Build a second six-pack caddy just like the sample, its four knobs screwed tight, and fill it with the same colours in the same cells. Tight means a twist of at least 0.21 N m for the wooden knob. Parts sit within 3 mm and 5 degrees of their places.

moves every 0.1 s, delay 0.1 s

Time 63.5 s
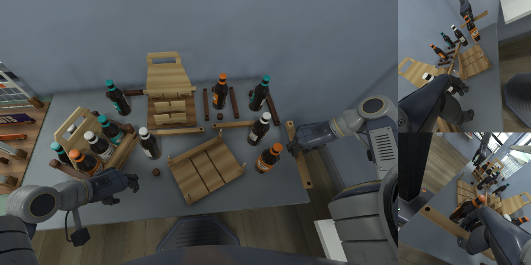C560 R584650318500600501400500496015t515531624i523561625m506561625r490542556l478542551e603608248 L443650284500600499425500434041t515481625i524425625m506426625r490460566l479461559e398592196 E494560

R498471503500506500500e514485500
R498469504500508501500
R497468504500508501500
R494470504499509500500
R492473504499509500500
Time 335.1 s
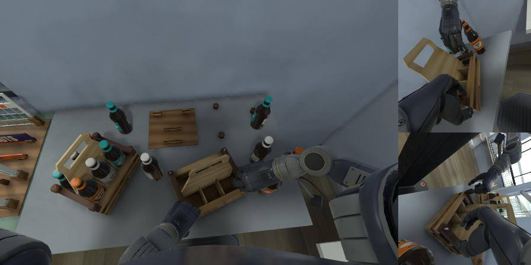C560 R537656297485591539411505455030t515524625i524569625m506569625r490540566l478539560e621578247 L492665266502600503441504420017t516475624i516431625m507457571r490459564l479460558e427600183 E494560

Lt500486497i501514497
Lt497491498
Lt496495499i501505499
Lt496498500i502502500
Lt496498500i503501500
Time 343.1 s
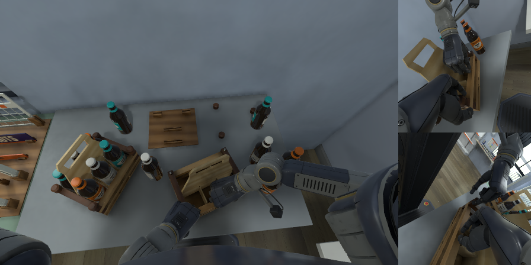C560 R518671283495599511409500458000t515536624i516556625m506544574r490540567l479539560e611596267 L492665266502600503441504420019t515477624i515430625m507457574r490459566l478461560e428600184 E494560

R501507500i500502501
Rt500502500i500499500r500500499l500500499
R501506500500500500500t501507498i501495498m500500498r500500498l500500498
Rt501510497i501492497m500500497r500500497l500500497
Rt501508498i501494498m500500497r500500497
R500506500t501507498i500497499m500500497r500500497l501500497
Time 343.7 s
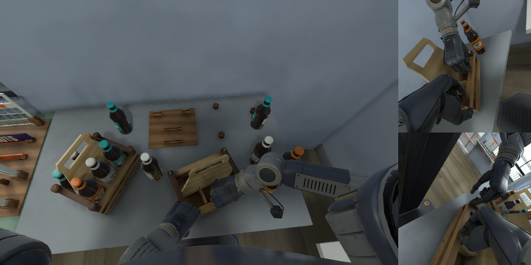C560 R518671283495599511409500459000t514539623i517551623m506544572r490540564l479539558e611596267 L492665266502600503441504420019t515477624i515430625m507457574r490459566l478461560e427600184 E494560

Rt501497501i499506502m500500502r500500502l500500502
Rm500500502r500500502l500500502
Rt501496502
Rt501496502i499505502m500500502r500500502l500500501
Ri499505502l500500501
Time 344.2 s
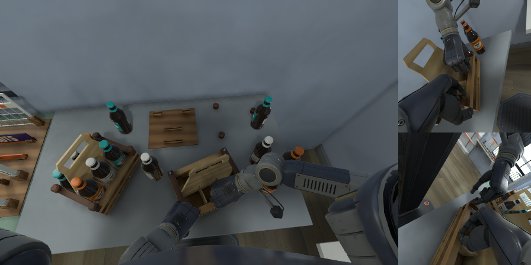C560 R518671283495599511409500459000t514538624i516555625m506544574r491540566l479539559e611596267 L492665266502600503441504420019t515477624i515430625m507457574r490459566l478461560e428600184 E494560

Rt502496501i499505502
Ri499506502 Lt500504500i500496500
hold
Rt502496501i499507501
Ri499508502
Rt503496502i499509502
Rt503495502
hold
Ri499507502 L499500502
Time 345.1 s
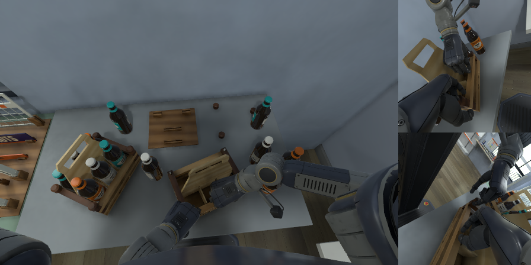C560 R518671283494599511409499459000t515537624i516557625m506544574r491540566l479539559e611596267 L492665266502600503441504420025t515481624i515426625m507457574r490459566l478461560e428600184 E494560

L498500504499500501500
Rt502494501i498507502 L497501506
L497500507499500501500
Rt503494501 L497500507
Ri499509501 L497501507499499501500
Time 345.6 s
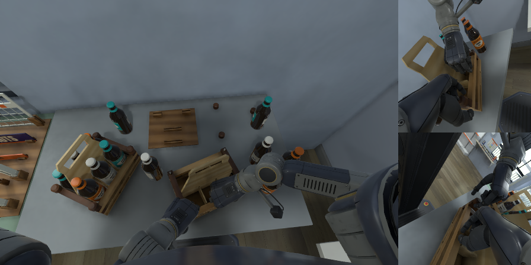C560 R517671283494599511409499458000t515536624i516556626m506544574r491540566l479539559e611596267 L491665268500600502441502420025t515481624i515426625m507457574r490459566l478461560e428602186 E494560

L497501507
L498500506499500500500
Ri498507502
L499500501
hold
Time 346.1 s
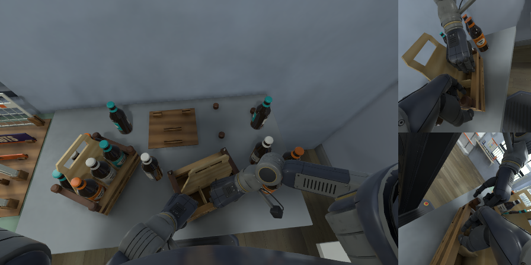C560 R518671283494599511409499458000t515536624i516558625m506544574r490540566l479539559e611596267 L490665271500600500441500419025t515481624i515426625m507457574r490459566l478461560e428605188 E494560

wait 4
L499501501
hold
Rt502495502 L500500500
hold
Ri499506502
hold
Rt501494501i499506501 Lt500494500i500505500
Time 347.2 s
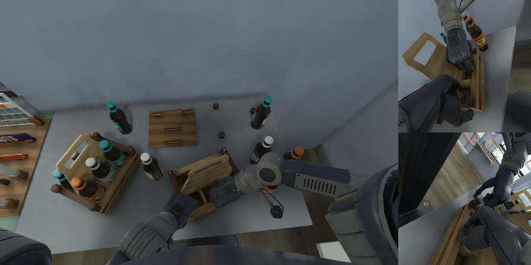C560 R517671283494599511409499458000t515537625i516558626m506544574r491540566l479539559e611596267 L489665271500600500441500419025t515481624i515426625m507457574r490459566l478461560e428606188 E494560

hold
L499500499i500505500
Ri499506501 Lt500496500i500505500
Lt500496500i500505500
Ri499505501 Li500505500
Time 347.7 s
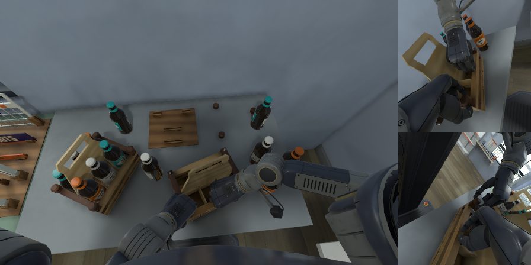C560 R517671283494599511409499459000t515536624i516558626m506544574r490540566l479539559e611596267 L489665271500600500441500419013t515473624i515433626m507457574r490459566l478461560e428605188 E494560

Lt500496500i500501500
Lt500498499i500504499
Lt500494498i501508498m500500498r500500498l500499498
Lt501490497i502512497m500500497r500500497l501500497
Ri499504501 Lm500500497l501499497
Rt500494501 Lt501489498i502512497m500500497r500500497l501499497
Lm500500497r500500497
Lm500500497l500500498
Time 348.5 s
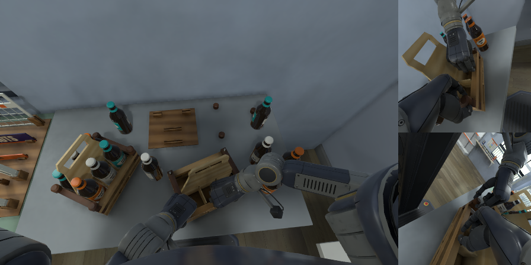C560 R517671283494599511409499459000t515536624i516558625m506544574r491540566l479539559e611596267 L489665271500600501441500419011t515471624i515435625m507456570r490459562l479460555e428605188 E494560

Lm500500497r500500497l500500498
hold
Rt500495502i499504502 Lm500500497r499499497l500499498
Lt501494498i501506498m500500502r500500502l500500501
Lt500504500i500496500m500500504r500501504l500501503
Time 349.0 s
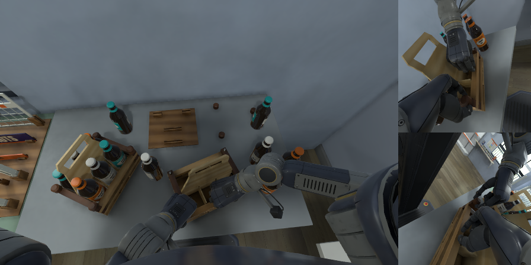C560 R517671283494599511409499459000t515536625i516557626m506544574r490540566l479539559e611596267 L489665271500600500441500419011t515471624i515435626m507456566r490459558l479459553e428605188 E494560

Rt500496501 Lt500505500i500495500m500500505
Lr500500503l501500503
R502508501i499505500 Lt501502500i499498500m500500502r500500502
Lt502501500i499500500m500500502r500500502l500500502
Lt502499500i499501500r500500502
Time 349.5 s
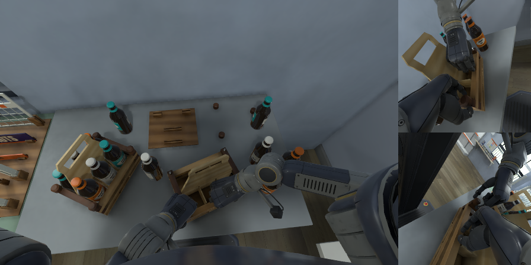C560 R517671283494599511409499459000t515536625i516558626m506544574r491540566l479539559e611596267 L489665271500600500441500419018t516476624i515430626m507457572r491460564l479460558e428605188 E494560

Lt501495500i500505500m500499502
Lt500489498i501511498l501500501
Rt499495501 Lt500486497i502515497r500500501
Ri499503501 Lt497488497i502513497
Lm500500501l500500501
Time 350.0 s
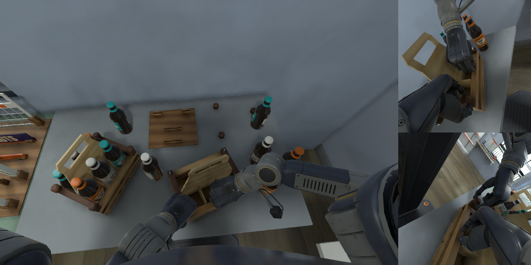C560 R517671283494599511409499459000t515536625i516558626m506544574r491540566l479539559e611596267 L489665271500600500441500419011t517471624i515435625m507456574r491460566l480460559e428605188 E494560

Lt496488498i504512497
Ri499503501 Lt496487498i505513497r500500501
Lt495486497i505513496
Lt496485497i504514496
Ri499503500 L500500500t497484497i503514496
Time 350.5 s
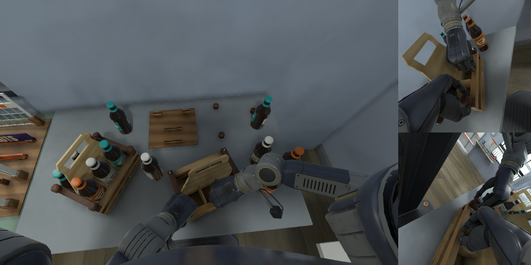C560 R517671283494599511409499459000t515536625i516558626m506544574r491540566l479539559e611596267 L489665271500600500441500419009t508470625i522437626m507456575r491460567l479461560e428605188 E494560

Rt499496500 Lt499484498i502514497
Lt501484498i500514497
Lt497497500i503502500
Rt499497501 L500500501t496500500i505498500
R503507501i499502501 Lt496501500i504497500
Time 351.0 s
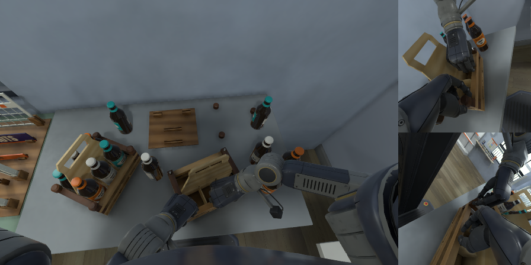C560 R517671283494599511409499459001t515535624i516558625m506544574r490540566l479539559e611596267 L489665271500600500441500419003t501467625i529441626m507456575r491460567l479460560e428605188 E494560

Lt501504500i500494500
Rt500498501 Lt508507500i492492500
Lt515508500i486492500
Lt516506499i486495500
Lt511500499i491501500
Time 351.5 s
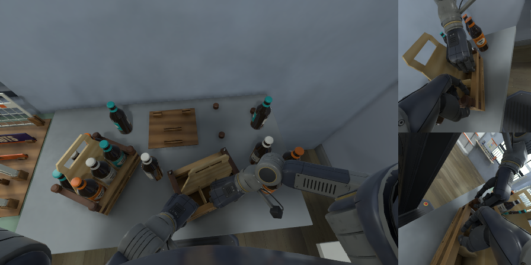C560 R517671283494599511409499459000t515536624i516558625m506544574r491540566l479539559e611596267 L489665271500600500441500419017t512475625i519431626m507456575r491460567l479460560e428605188 E494560

Lt505493498i497508498
Lt501487498i501514498
Rt500498501i500501501 Lt498487497i502514497m499500501
Lt497488497
Lt497488497i503512496
Rt500499501 Lt496488497i504513496
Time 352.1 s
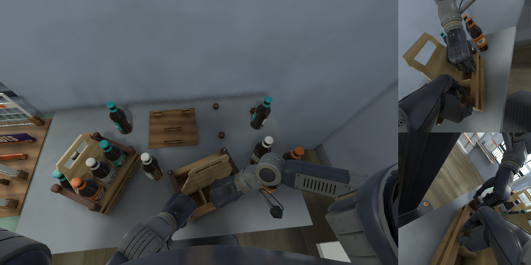C560 R517671283494599511409499459000t515536625i516557626m506544574r491540566l479539559e611596267 L489665271500600500441500419011t516471624i515435626m506456575r491460567l479460560e428605188 E494560

Lt496487497i505513496
Lt495485497i504514496
Lt496484498i503514497
Rt500498500 Lt498484498i502514497
Ri500501500 Lt501484498i501514497
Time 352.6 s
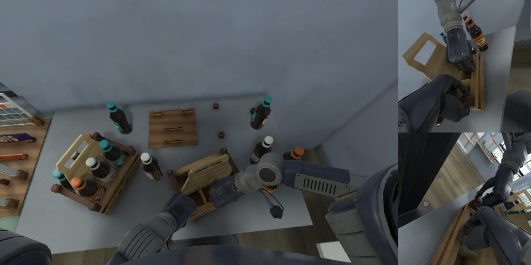C560 R517671283494599511409499459000t515536625i516558626m506544574r491540566l479539559e611596267 L489665271500600500441500419008t507470624i523437626m506456575r491460567l479460560e428605188 E494560

Lt497496500i504502500
Lt496499500i504499500
Lt495501500i505497500
Ri500501500 Lt498502499i502496499
Rt500499500 Lt505505500i496493500
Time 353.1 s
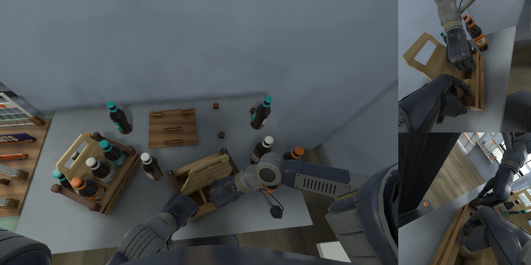C560 R517671283494599511409499459000t515536625i516557626m506544574r491540566l479539559e611596267 L489665271500600500441500419005t499468625i531440626m506456575r491460567l479460560e428605188 E494560

Lt513508500i488492500
Lt516507500i484494500
Lt512503499i488499500
Lt507495498i495505499
Lt502489498i500512498
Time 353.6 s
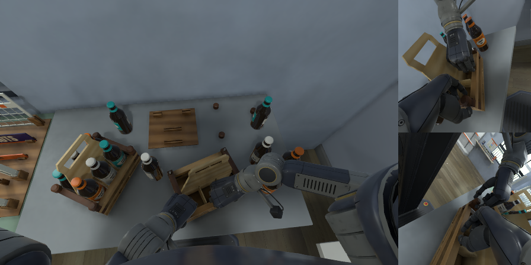C560 R517671283494599511409499459000t515536624i516558625m506544574r490540566l479539559e611596267 L489665271500600500441500419017t515475625i516431626m506456575r491460567l479460560e428605188 E494560

Lt501486497i502514497
Rt501500500 Lt498488498i502513497
Lt497489498i502513497
Lt496488498i503513497
Lt495487497i504513496
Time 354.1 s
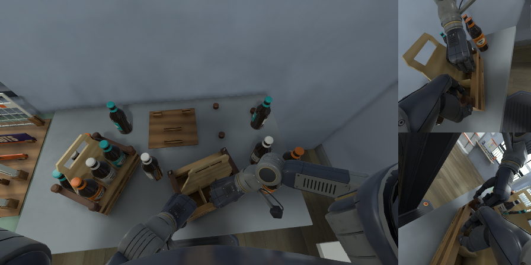C560 R517671283494599511409499459000t515536624i516558625m506544574r491540566l479539559e611596267 L489665271500600500441500419011t515471624i516434626m506456575r491460567l479460560e428605188 E494560

Lt495486497i505514496
Lt496485497i505514496
Lt497484497i503515496
Rt501501500 Lt499484498i501514497
Li499513497
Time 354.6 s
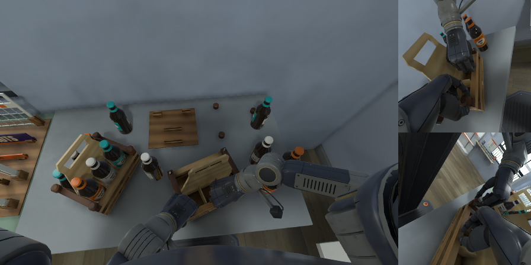C560 R517671283494599511409499459000t515536624i516558625m506544574r490540566l479539559e611596267 L489665270500600500441500419005t506468625i526439625m506456575r491460567l479460560e428605188 E494560

Lt495498500i503501500
Lt495500499i505497500
Ri500499500 Lt495501499i504496500
Lt501504499i499494500
Lt509508500i491492500
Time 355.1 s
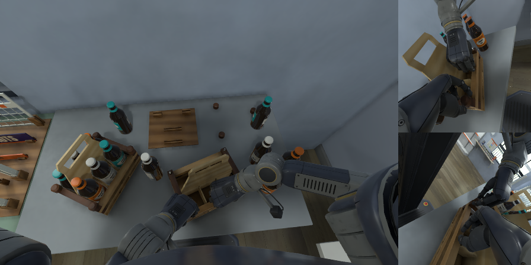C560 R517671283494599511409499459000t515536624i516558625m506544574r491540566l479539559e611596267 L489665271500600500441500419005t499467624i532439626m506456575r491460567l479460560e428605188 E494560

Rt501502500 Lt516508500i485492500
Lt515506500i486495500
Lt509498499i492502499
Lt504491499i498510499
Lt501486498i501515498
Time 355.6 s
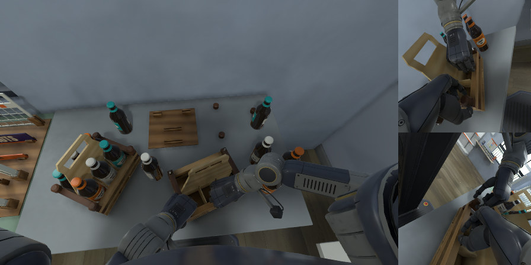C560 R517671283494599511409499459000t515536624i516558626m506544574r491540566l479539559e611596267 L489665271500600500441500419015t516474624i515432625m506456575r491460567l479460560e428605188 E494560

Lt498488498i502514498
Li502513497
Lt497489497i503513496
L499501500t496488497i504513496
Lt495487497i505514496
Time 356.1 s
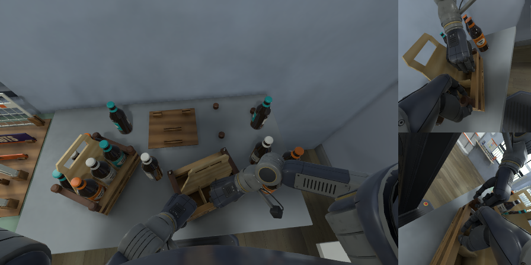C560 R517671283494599511409499459000t515536624i516558626m506544574r490540566l479539559e611596267 L489665271500600500441500419010t514470624i517435626m506456575r491460567l479460560e428605188 E494560

Lt495486497i505514496
Lt496485497i504514496
Lt497485498i502514497
Lt499485498i500513497
Lt495497500i503501500
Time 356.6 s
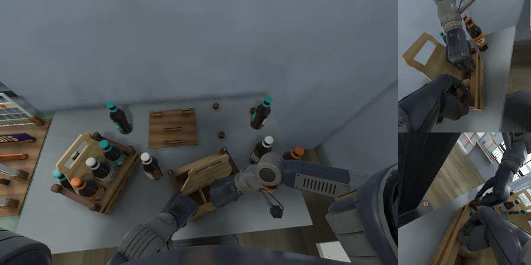C560 R517671284494599511409499459000t515536625i516558626m506544574r491540566l479539559e611596267 L489665270500600500441500419003t504467625i527442625m506456575r491460567l479460560e428605188 E494560

Lt494499499i504498500
L500500502500500500500t494501499i505496500
Lt498503499i501494500
Lt506507500i494492500
L500500500t514508500i487492500
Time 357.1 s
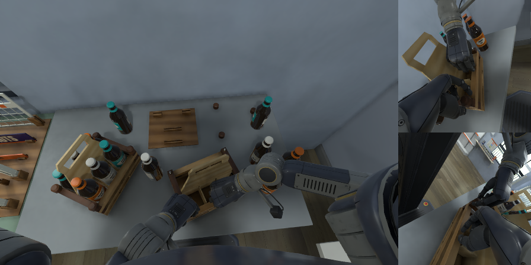C560 R517671283494599511409499459000t515536624i516558626m506544574r491540566l479539559e611596267 L489665271500600500441500419009t500470624i529436625m506456575r491460567l479460560e428605188 E494560

Rt502502500 Lt517506500i485494500
Lt512501500i490500500
Lt506494499i496507499
Ri501498499 Lt502488498i501513498
Lt501486497i502515497
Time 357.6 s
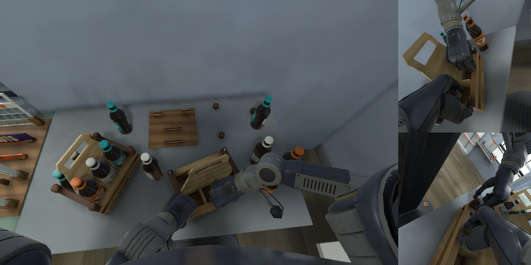C560 R517671283494599511409499459000t515537625i516558626m506544574r491540566l479539559e611596267 L489665271500600500441500419013t517472624i515433625m506456575r491460567l479460560e428605188 E494560

Lt497489498
Rt502500500 Li502513497
Ri500499500 Lt496489497i503513496
Rt502499500 Lt495488497i504513496
Rt502499500i499500500 Lt495487497i505514496
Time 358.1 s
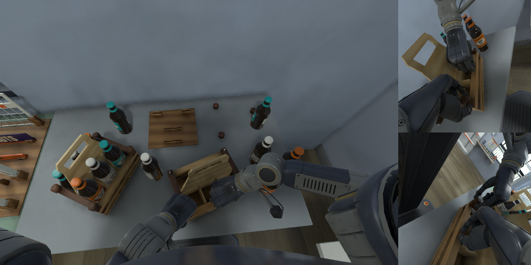C560 R517671283494599511409500459000t515538624i516556625m506544574r491540566l479539559e611596267 L489665271500600500441500419010t514470624i517435626m506456575r491460567l479460560e427605188 E494560

Rt502499500 Lt495486498i504514497
Rt502499500 Lt496485498i503514497
Ri499501501 Lt498485498i501513497
Lt500485497i500512496
Rt503499501i499502501 Lt494498499i504499500
